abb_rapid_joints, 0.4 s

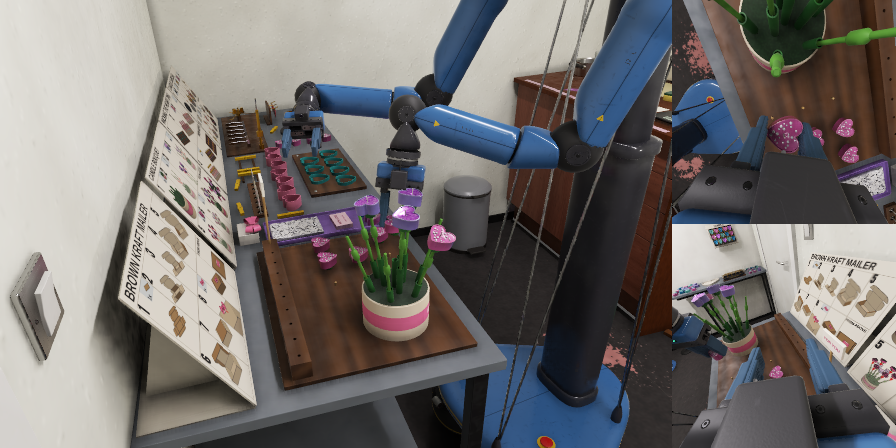R joints 27 18 79 73 -93 -83, 594 -235 260, 42 86 -29, 90 -44 0, 57. L joints -37 12 95 -16 -102 89, 468 -5 147, 22 17 -96, 81 -57 8, 42. Torso joints 839. Base. Camera 899 829 660, -30 -83 -48, -93 37 -6
T_ROB_R: MoveAbsJ [26.7,18.4,79.0,73.3,-92.7,-82.9], vmax, fine, tool0;
T_ROB_R: g_MoveTo 56.9;
T_ROB_L: MoveAbsJ [-37.3,12.0,94.9,-15.8,-102.2,88.8], vmax, fine, tool0;
T_ROB_L: g_MoveTo 41.7;
Set_torso [838.8];
Set_base [0.0,0.0,0.0];

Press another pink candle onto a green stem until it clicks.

T_ROB_L: MoveAbsJ [-37.9,5.1,110.2,-16.6,-105.0,72.9], vmax, fine, tool0;
T_ROB_L: g_MoveTo 31.8;
Set_base [-0.1,0.0,0.0];
